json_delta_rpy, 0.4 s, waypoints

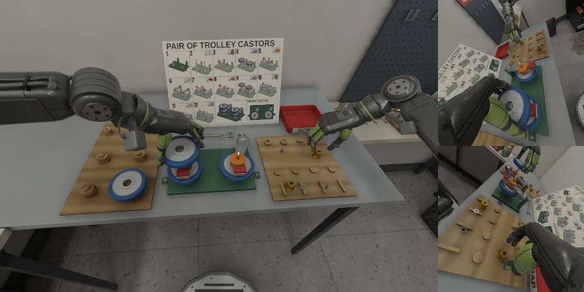R 494 -327 49, 0 3 -100, 11 99 3, 37, tips 15 21 125, 24 73 125, 6 73 125, -10 40 66, -21 39 59. L 402 94 131, 2 0 -100, -56 83 -1, 96, tips 15 10 124, 21 -102 126, 4 -102 125, -12 -97 121, -28 -106 101. Base. Head 0 48. Camera 101 -1 489, 67 0 -75, 0 -100 0

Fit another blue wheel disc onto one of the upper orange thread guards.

{"right": {"position": {"x": 0.4, "y": -0.7, "z": -0.6}, "rotation": {"roll": -0.3, "pitch": 0.3, "yaw": 0.5}, "ring": {"ring_x": -0.1, "ring_y": -0.1, "ring_z": 0.0}, "little": {"little_x": -0.6, "little_y": 0.0, "little_z": 0.1}}, "left": {"position": {"x": -0.1, "y": -0.1, "z": -19.4}, "rotation": {"roll": 0.0, "pitch": 0.1, "yaw": 0.0}, "grip": 0.85, "thumb": {"thumb_x": 0.3, "thumb_y": -14.1, "thumb_z": 3.4}, "index": {"index_x": 0.4, "index_y": 7.5, "index_z": 1.9}, "middle": {"middle_x": 0.1, "middle_y": 4.2, "middle_z": 0.2}, "ring": {"ring_x": 0.2, "ring_y": 1.6, "ring_z": 0.2}, "little": {"little_x": 0.3, "little_y": 0.2, "little_z": 0.1}}, "base": {"forward": 0.0, "left": -0.1, "turn_left": 0.0}, "head": {"pan": 0.2, "tilt": -0.1}}
